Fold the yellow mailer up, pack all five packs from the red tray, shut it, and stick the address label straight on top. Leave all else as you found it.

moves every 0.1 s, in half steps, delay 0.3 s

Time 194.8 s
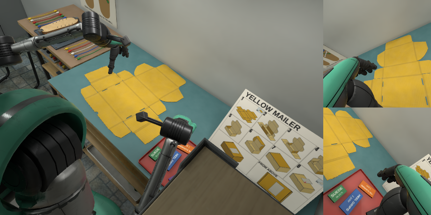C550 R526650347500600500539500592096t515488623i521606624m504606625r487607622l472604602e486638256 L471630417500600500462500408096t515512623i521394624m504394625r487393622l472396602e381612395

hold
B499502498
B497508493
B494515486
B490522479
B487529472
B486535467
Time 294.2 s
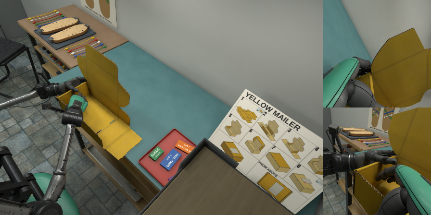C550 R413696409455584531519475595091t516493623i521592626m504606625r488606622l472604602e428679289 L426683433584472453449490415087t519504624i521401626m504402625r488401622l472400605e309688382

Ri509507499 Ll499499499
hold
Ri509508498 Lt481498499l499499499
Ri509509498
Ri509510498 Ll498499499
Ri509510498 L509520489
Ll498500499
Ri509511498 Lt480493499l498500499
Lt480493498l498500499
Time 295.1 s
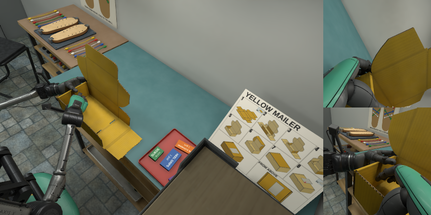C550 R413696409455584531519475595092t516492623i521592627m504606625r488606622l472604602e428679289 L426683433584472453449490415092t520508624i521401626m504402625r488401622l472399604e309688382

Ll498500499
Ri509512497 Ll498500499
Ll499500499
Ri509513497 Lt482499498l499501499
Ri509513497 Ll499501499
Lt482500498l499501499
Ll499500499
Lt482500498l499500499
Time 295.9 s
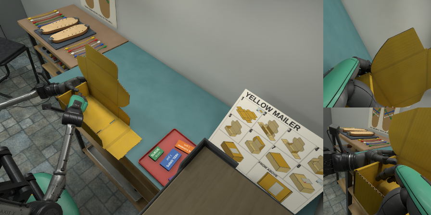C550 R413696409455584531519475595092t516493623i521592627m504606625r488606622l472604602e428679289 L426682433584472453449490415088t519505624i521401626m504402625r488401622l472400604e309688382

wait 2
Ll498500499
Ll498500499
Ri508513497 Ll498500499
Ll499500499
R491502506499496502500 L508522488t483499499l499500499
R495504504496502500500 L506522490l499500499e517504480
R497506501494506498500i508512498 L505522492l499500499e513504487
R500508500492508497500i506511498 Ll498500499e513504487
R502510501489510495500 L504522493t482497498l498500499
R501514506485512490500i504508498 Lt482496498l498500499
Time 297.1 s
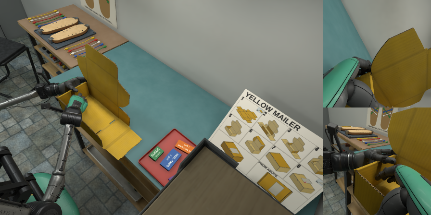C550 R413696409457585531522477595092t515493623i523594626m504606625r488606622l472604602e427680288 L426683433583472453448490415091t520507624i521401626m504402625r488401622l472400604e309688382

R502516508484514488500 Ll498500499
R502516508483514486500t501500500i501502499 Ll499500499
R498514511484512488500i499501500 Ll499500499
R492510512t501499500i498499501 Lt482501498l499500499
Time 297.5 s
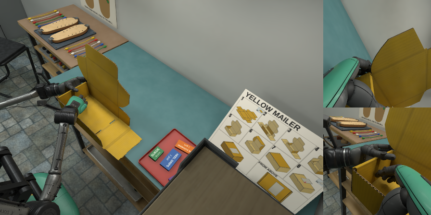C550 R414698408464589528530482594096t514493623i527601625m504606625r488606622l472604602e425681289 L426683433583471453449490415088t520504625i521401626m504402625r488401622l472400604e308688383

R489504514i498498501 Ll499500499
R486500515i498499500 L505524492t482501498l498500499
R483500515i498501499 L506524490l498500499
R482500517t501501500i500503499 L506522490t482500498l498499499
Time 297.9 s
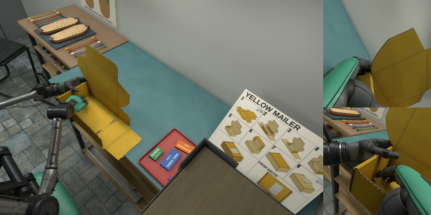C550 R413699409473593524536487592096t515492623i524600626m504606625r488606622l472604602e423682293 L426682433584471453449490415088t520504624i521401626m504402625r488401622l472400605e308688383

R483500515t501500500i502502500 L508522488l498499498
Rt500497500i504503500 Ll498499498
Ri506505499 Lt482500498l498500499
Rt499497500i508507499 Ll498500499
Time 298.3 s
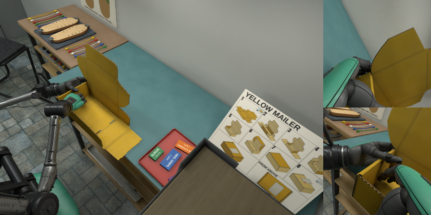C550 R411698411473593524537487592094t516492623i515595626m504606625r488606622l472604602e422682296 L426683433584472453449490415089t520505624i521401626m504402625r488401622l472400604e308688383

Ri509507499 Ll498500499
Ri510506500 Ll498500499
Ri511506500 L506522490l498500499
Ll499500499
Ri512507499 Ll499500499
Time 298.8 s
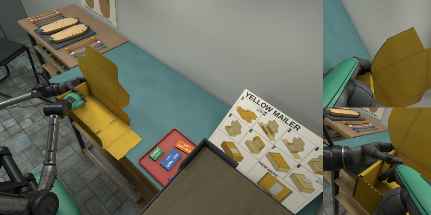C550 R411698412474593524538487592096t515487623i514595626m504606625r488606622l472604602e421682297 L426683433584472453449490415089t520505624i521401626m504402625r488401622l472399604e308688384

R488504511498494503500i513509498 Ll499500499
R487502513500494504500i513510497 Lt482499499l498500499
R484500514i514510497 Ll498500499
R482496517501492506500t500501500 Ll498500499
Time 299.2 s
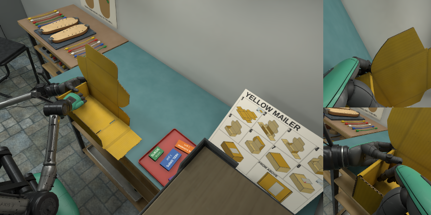C550 R411698411474593524538487591096t515487623i516595627m504606625r488606622l472604602e421682297 L426683433583472453448490415089t520505624i521401626m504402625r488401622l472399604e308688384

R482494517503492507500i515509498 Ll498500499
R482492517i515508499 Ll498500499
R483492515t500501500i515507499 Lt481495499l498500499
Ri516506499 Ll498500499
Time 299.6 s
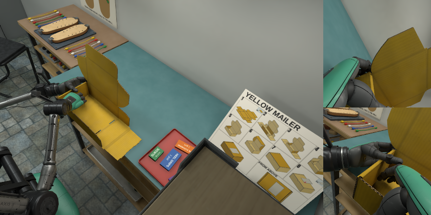C550 R411698412473593524540488591096t515487623i517596625m504606625r488606622l472604602e421682297 L426683433583472453448490415091t521508624i521401626m504402625r488401622l472399604e308688384

Ri516505499 Ll498500499
Rt499501500 Lt481496498l498500499
R484494511t499502500i516505499 Ll499500499
R484494511505490503500 Ll499500499
Rt499502500 Ll499499498
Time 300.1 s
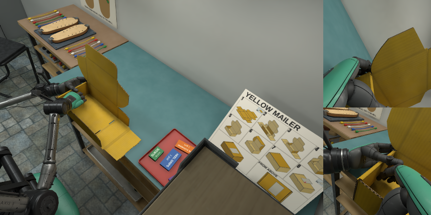C550 R411697413472593525540488591096t516488623i519596626m504606625r488606622l472604602e420682298 L426683433583472453448490415090t521506625i521401626m504402625r488401622l472399604e308688384

Rt499504501i516507498 Ll498499498
Ri517507497 Ll498499498
Lt482499499l498499498
Ri517507497 Ll498499498
Ri517507498 Lt482500498l498499498
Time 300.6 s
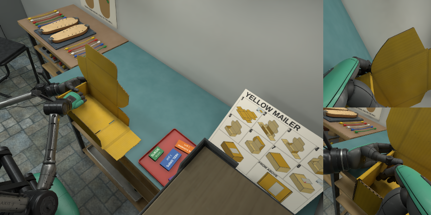C550 R411697413472593525541488590095t515491623i520595627m504606625r488606622l472604602e420683298 L426683433583472453448490415087t520504624i521401626m504402625r488401622l473399604e308688384

Rt500501500i517506499 Ll498499499
Ri517505499 Ll498500499
Ri517504499 Ll498500499
Ll498500499
Ll498499498
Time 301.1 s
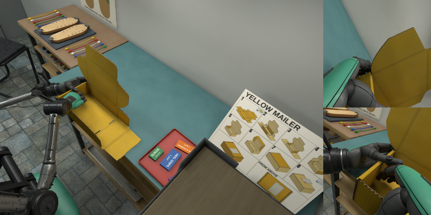C550 R411697413472593525541488591093t515493623i520595626m504606625r488606622l472604602e420683298 L426683433583472453448490415089t520505624i521401626m504402625r488401622l473399604e308688384

Ll498499498
Ll498499498
Ri517504499 Ll498499498
Ll498499498
Lt483499499l498499498
Ll498499498
Ri518504498 Lt483498499l498499498
Ri518505498 Ll498499498
Ll498499498
Ll498499498
Ll498500499
Rt499500500 Ll498500499
Ri518504499 Ll498500499
Ll498500499
Lt483497499l498500499
Ll498500499
Ll498499498
Ri518505498 Ll498499498
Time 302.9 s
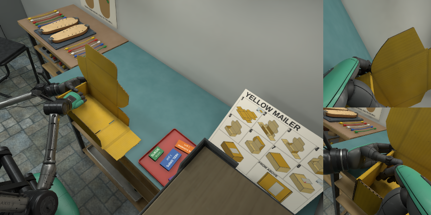C550 R411697413472593525541488590093t516492623i520595627m504606625r488606622l472604602e420683298 L426683433583472453448490415089t520506625i521401626m504402625r488401622l472399604e308688384

Ll498500499
Ri518506498 Ll498500499
Ll498500499
Ll498500499
Ll498500499
Ll498500499
Ll499500499
Ll499500499
Ri518506497 Ll499500499
Ri518507497 Ll498500499
Rt498501500 Ll498500499
Ll498499498
Ri518505499 Lt483498498l498499498
Rt499500500i518504499 Ll498499498
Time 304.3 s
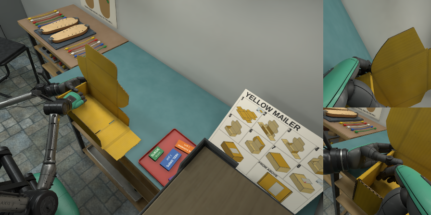C550 R411698413472593525541488591093t515493623i520595626m504606625r488606622l472604602e420683298 L426683433583472453448490415089t521506625i521401626m504402625r488401622l473399604e308688384

Ll498500499
Ri517503499 Ll498500499
Rt500501500 Lt483500499l498500499
Ll498499498
Ll498499498
Lt483499499l498499498
Ri517503499 Ll498499498
Ll498499498
Ll498499498
Rt500500501 Lt483497499l498499498
Ll498499498
Ll498499498
Ll498500499
Rt500501500 Ll498500499
Ll498500499
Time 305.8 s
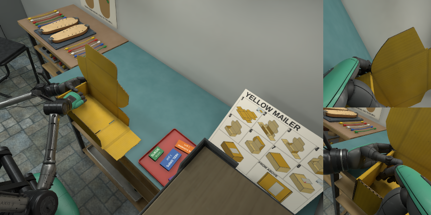C550 R411697413472593525541487590095t516491623i520595626m504606625r488606622l472604602e420683298 L426683433583472453448490415090t521506624i521401626m504402625r488401622l472399604e308688384

Ll498500499
Rt499501500 Ll498500499
Lt484497499l498499498
Ll498499498
Ll498499498
Ll498499498
Ll498499498
Ll498500498
Ll498500499
Ll498500499
Rt498500500 Ll498499498
Lt483499499l498499498
Ll498499498
Ll498499498
Ll498499498
Ri517504499 Ll498499498
Rt500501500 Ll498500499
Ll498500499
Ll498500499
Ri517505498 Ll498499498
Ll498499498
Ri518506498 L506522490502498497500l498499498
R484500506i518506498 L506522490508498503500l498500499
R485506505504490505500 L504522490513498509500l498500499
R485508502506490506500 L504522490517498511500l498499498
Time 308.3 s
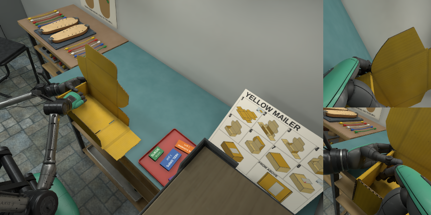C550 R411697413472593525541487590093t516492623i520594627m504606625r488606622l472604602e420683298 L426683433583472453448490415090t521506624i521401626m504402625r488401622l472399604e308688384

R483510501i516505498 L503522492517498511500l499498498
R485512502504490505500 L504522493517498514500t483498498l499498498
R485514502 L504522493516498512500l500498498
R485512505i513501499 L504522493511498505500l500499499
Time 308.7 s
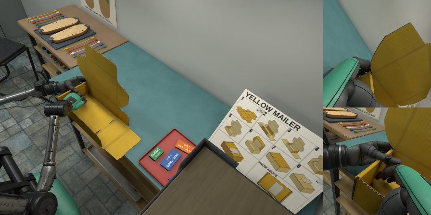C550 R411698412471592527541487590094t516492623i524597626m504606625r488606622l472604602e420683296 L426683433585482450449492415089t522506625i521401626m504402625r488401622l472401605e304686388

Ri511499500 Lt483502498l500499500
Ri509498500 Li500500499
Ri508498500
Lt483502499
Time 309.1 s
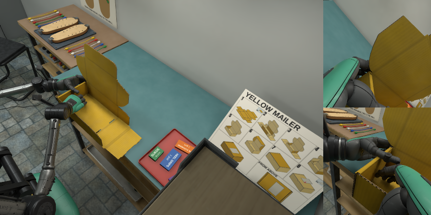C550 R411699411470591529541485590096t516492623i527600626m504606625r488606622l472604602e419683294 L425684433586495450449493414087t522503624i521401626m504402625r488401622l472402606e299683395

Ri507498500 Lt483502498
R485508505498492503500i506498500
Ri505498500 Li500500501
R487508506i505497501 Lt483502499
Ri503496501
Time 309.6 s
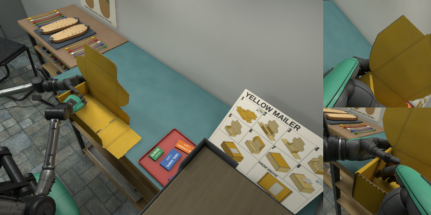C550 R411699411470591529541485590096t515492623i526599626m504606625r488606622l472604602e419683294 L425684433586496449449493414089t522506624i521401625m504402625r488401622l472401605e299683396

Ri504495501
Ri503494501
Ri503493502 Lt482498499
R490508505i502493502 Lt482497499
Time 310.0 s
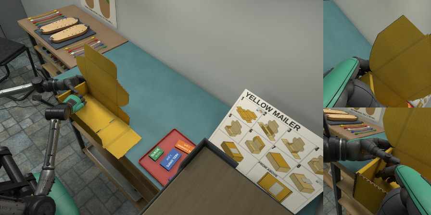C550 R411699411469590529541485590096t515492623i524600626m504606625r488606622l472604602e419683294 L425685433586496449449493414092t522508624i521401626m504402625r488401622l472401605e299683395

Ri502494502 Lt482496499
Ri502497500 L506520494505498496500
Rt501500500i503499500 Lt482497498i501501499
Ri503500499
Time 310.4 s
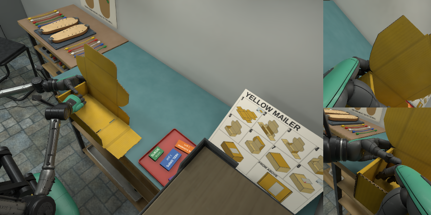C550 R410699412469590529540485590094t515492623i522597627m504606625r488606622l472604602e419683294 L425685433586495450449494414091t523508624i521401626m504402625r488401622l472401605e299683395

Ri503501500
Ri503501500 Li500499500
Lt483501499
Lt483502499
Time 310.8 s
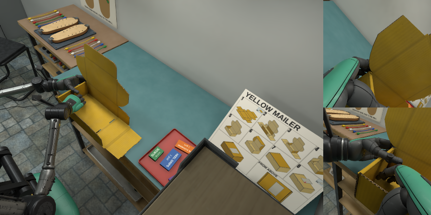C550 R410700412469590529540485591094t516492623i521596626m504606625r488606622l472604602e420683294 L425685433586496450450494414086t522504624i521402625m504402625r488401622l472401605e299683396

Lt483502499
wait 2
Rt499500500i503501500
hold
Ri503502499
Ri503501500
hold
Ri503499501
Ri503501500 Lt482498498
Ri504503499
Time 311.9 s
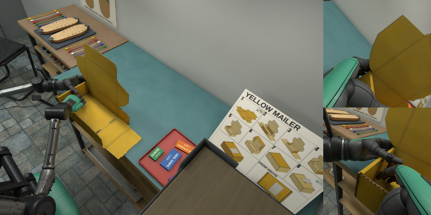C550 R410700412468591528539485591095t515492623i521597626m504606625r488606622l472604602e420683294 L425685433586496450449494414090t523507624i521401625m504402625r488401622l472401605e298683395

hold
Rt501500500
Ri504504499 Lt483501499
Lt483502499
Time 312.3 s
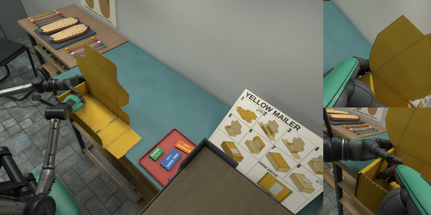C550 R410700412468591528539485591095t515492623i521597626m504606625r488606622l472604602e420683294 L425685433586496450450494414087t522504624i521401625m504402625r488401622l472401605e299683395

hold
Ri504503500
Ri504502500
hold
Rt499499500i504501499
Rt499498500i504501500
Ri504500500
Rt500501500 Lt482498498
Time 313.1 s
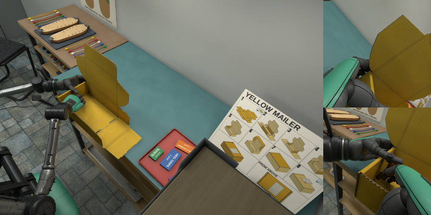C550 R410700411468591528539485591095t516492623i521597626m504606625r488606622l472604602e420683294 L425685433586496450449494414090t523507624i521401625m504402625r488401622l472401605e299683395

Rt500502500
Ri503499501
Rt500502501
hold
Ri504502499 Lt483501499
Ri504503499 Lt483502499
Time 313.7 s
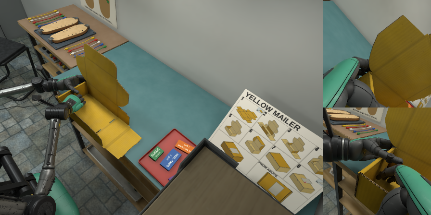C550 R410700412469591529539485591095t516492623i521597626m504606625r488606622l472604602e420683294 L425685433586496450450494414087t522504624i521401625m504402625r488401622l472401605e299683396

Rt500500499i504504498
Ri504504499
hold
Ri504502500
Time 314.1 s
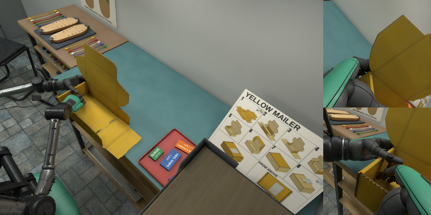C550 R410700412469591529539485591094t516493624i521597626m504606625r488606622l472604602e420683294 L425685433586496450449494414089t522506624i521401625m504402625r488401622l472401605e299683396

Ri504501500
hold
Ri504501500 Lt482498499
Ri504500500
hold
Rt500501501i503499501
Lt482498498
Ri503498501
Lt482498498
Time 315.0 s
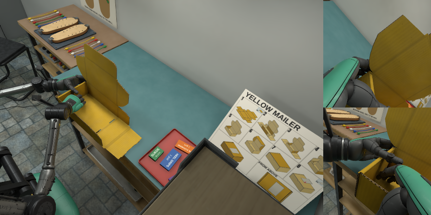C550 R410700412469591528539485591094t516492623i521597626m504606625r488606622l472604602e420683294 L425685433586496450449494414090t522507624i521401625m504402625r488401622l472401605e298683395

Ri504499500
Rt500500499 Lt483501499
Rt500499499
Ri504501500
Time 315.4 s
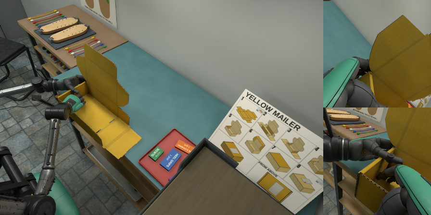C550 R410700412469591529539485591093t516493624i521596627m504606625r488606622l472604602e420683294 L425685433586496450450494414087t522504624i521401625m504402625r488401622l472401605e299683396

Rt500499500
Lt482500498
hold
hold
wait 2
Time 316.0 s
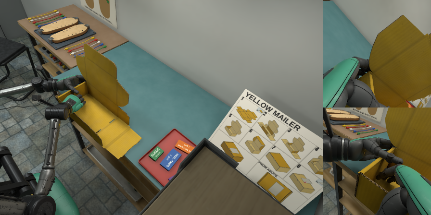C550 R410700412469591528539485591095t516492623i521597626m504606625r488606622l472604602e420683294 L425685433586496450450494414088t522505624i521401625m504402625r488401622l472401605e298683396

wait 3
Lt482501499
hold
Ri504501500
hold
hold
Ri504502500
Lt482498499
Ri504501500
Ri504503499 Lt482497499
hold
hold
Ri504502500 Lt481498498
Ri504501500
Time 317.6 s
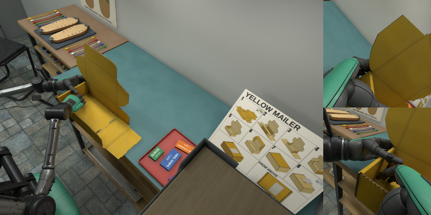C550 R410700412469591528539485591095t516492623i521597626m504606625r488606622l472604602e420683294 L425685433586496450449494414090t522507625i521401625m504402625r488401622l472401605e298683395

hold
Ri504503499
hold
Ri504502500
Lt482501499
Ri504501500
Ri504503499
Lt481499498
Ri504504499
hold
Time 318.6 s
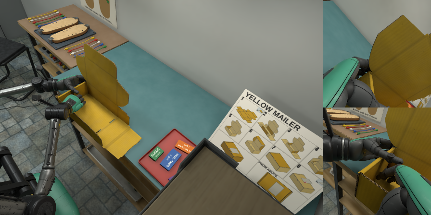C550 R410700412469591528539485591095t516492623i521597626m504606625r488606622l472604602e420683294 L425685433586496450449494414090t522507624i521401625m504402625r488401622l472401605e298683396

Rt499500500i504503500
hold
Ri504502500
hold
Ri504503499
hold
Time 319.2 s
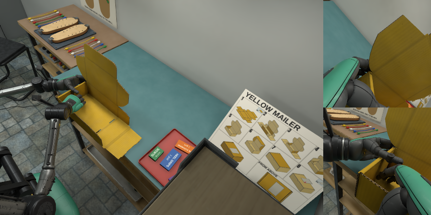C550 R410700411468591528539485591095t515492623i521597626m504606625r488606622l472604602e420683294 L425685433586496450450494414088t522505624i521401625m504402625r488401622l472401605e299683396

hold
Rt500500499i504504499 Lt482500499
hold
Rt501500500i504503500 Lt482499499
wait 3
Ri504503499
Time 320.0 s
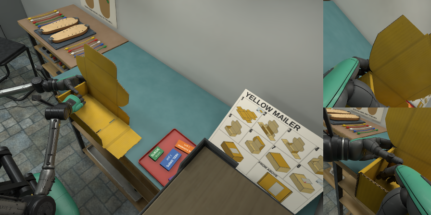C550 R410700411468591528539485591095t515492622i521597626m504606625r488606622l472604602e420683294 L425685433586496450449494414090t522506624i521401625m504402625r488401622l472401605e298683396

Ri504504499
Ri504505499
Ri504504499
Ri505505498
Ri505506498 Lt482498499
Ri504504499
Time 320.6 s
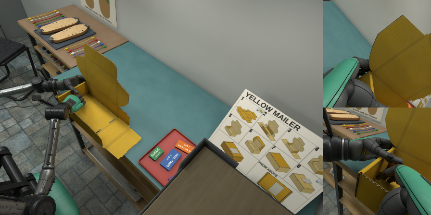C550 R410700411468591528539485591095t516492623i521597627m504606625r488606622l472604602e420683294 L425685433586496450450494414089t522506625i521401625m504402625r488401622l472401605e298683395

Rt499500500i504503500
R503500499t499507503i502496501m500495501r500496500l500497502 L506516494t482497498e516514472
R522490481t499506502i501497500m500490501r500491500l500493504 L503506499e510510480
R537482469496494502500t500504501i500498499m500488500r500489500l500491504 L500498504t481498498e505508484
R530484472486486503500t500498500i499499499m500489500r500489500l500492504 L492496509t483500498e504508483
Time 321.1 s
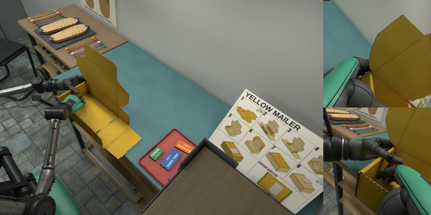C550 R410700411468591528539485591095t516492623i521598626m504606625r488606622l472604602e420683294 L425685433586496450449494414089t522506625i521401625m504402625r488401622l472401605e298683395

R518486483478480505500t500496499i499498499m500496499r500496500l500498501 L483498515e498506485
R515486484476480504500t499500500i499500500m500501500r500497500l500498501 L474502522t489501499
R526486474477484502500t500515502i500494501m500498500 L462506523502502501500t491501499i500501501
R553486458484492495500t501529501i500487501m500493500 L447514516498508506500t493500499
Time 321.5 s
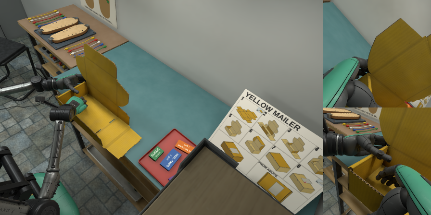C550 R415697406466591523535490593083t515497625i521595626m504594625r488595622l472595607e425681291 L425683434587496450450494414087t513504624i521401625m504402625r488401622l472401605e297682397

R570488445492500490500t502535498i500483500m500490499r500497500l500497501 L440520509499512509500t494499499
R561490449495504492500t501525497 L448518500505514515500
R543492463496504495500t499490498i500497499m500493500r500489500l500492501 L463512495513516520500t492501499l500501500
R527498477t498481500i500506500m500499501r499492500l500496501 L480504494518516521500l500502501
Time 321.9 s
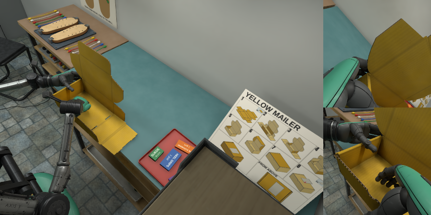C550 R421694399464593505524504597066t516508627i521588626m504590625r488592622l472593608e433676293 L417683438586497449449492414089t511505624i521400625m504402625r488401622l472401605e291679398

R519500486497502498500t499477500i500512500m500506501r499500500l501500500 L489496495521516523500t492501499l499501501
R515500488497504498500t500486500i500512500m500509500r499508500l501504499 L493490493523516524500l499500500
R514498490t500490500r500508500 L496486491524518525500t497499500l500503501
R515498488t500496500l500502500 L498484489524516525500t500499500i500500499
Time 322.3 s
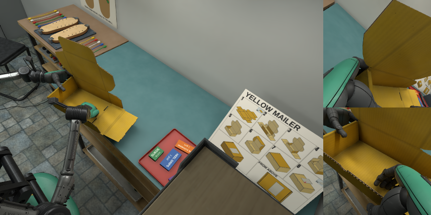C550 R431692390468595504527505596048t515517625i521579626m504582625r488583622l472586609e437673285 L409684436580512441442490419089t513505624i521402626m504402625r488401622l473400604e282671406

R516496486500502500500 L495484490524516525500t503499501e497438546
R516496486498504499500 L496486488523516527500t502499501i500499500l499499500
R516498486l500502499 L498486489522516526500t502500500
R518500487498502499500t499501500 L498486489522516526500l498498499
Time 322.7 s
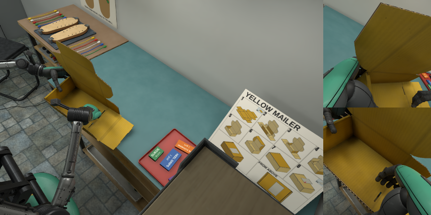C550 R434692388469595503528506596073t515502625i521591626m504590625r487591622l473591608e437672283 L408682434569536437435492424088t509505624i521402626m504402625r488401622l473404606e279657418

R516498489 L498486489523516527500t498500499l499498499
R515498488498502499500l499500500 L498486489525516528500t495500500
R516498486t498503500l500499501 L497490486525516528500t492500500r499503501
R518498487498502499500t498504500 L499488483525518528500t488500500i500502500m499504500r499504501
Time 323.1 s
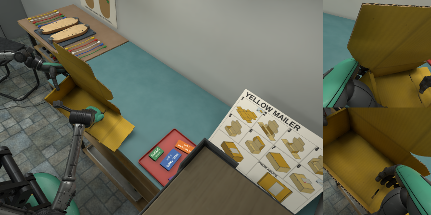C550 R437691385470595503530507595074t516501624i521591626m504590625r487591622l473592608e438671280 L407681432556554437429491430089t517504625i521401626m504400625r488399621l473403606e281649425

R516496489t498505500 L501488472527520529500
R512496496500502500500t499506500l500501500 L508484446530520524500t485497500m499505501r499505501
Rt502507501 L518480424531520518500t492496500m499505501r500503500
Rt502507501 L521482419531520515500t501499500i500503500m500501500r500499500
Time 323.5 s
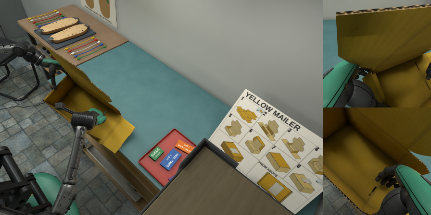C550 R441691382471596502532508594076t515499624i521591626m504590625r487591622l472592608e439670278 L406678430536574444425488435093t525507624i521400625m505398625r488398621l472401605e285647428

Rt505508501 L525494421528522516500t504500500i501505501m501503500
R500506504 L527508443526522519500t506501500i501505501m501501500
Rt503503501 L521514464525522521500t504501500i501502501m500499500
L520520465525524521500t503501500
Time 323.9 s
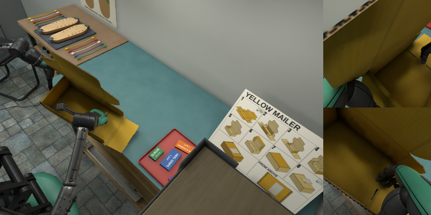C550 R443690381471596503533507594074t512501624i521591626m504590625r487591622l472592608e439669277 L407674418520589458418491443089t510504624i520399625m503402625r487403622l472401605e294648430

Rt503503501 L523520465525526521500t502500500i503506502
Rt504504501 L523524460523526524500i503509502
R496508507 L524530458523526527500i503510503
Rt504505501 L525538468523522524500i503509502
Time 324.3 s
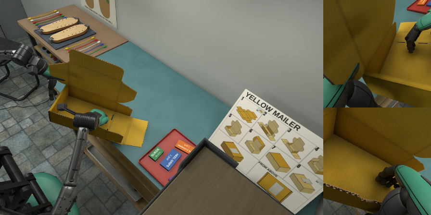C550 R443690381471596503533507594073t513503624i521591626m504590625r487591622l472592608e439669276 L410677411504597475412492452091t515505624i519396624m504402625r487401622l472401605e306650432

L521556464518522524500t500499501i503510503
Rt511507502 L520586458i503509502
Rt513507502 L521606456t501498501i503508502e552526481
R502498501500500500500t519508503 L502488501500500500500t501497501e503496502
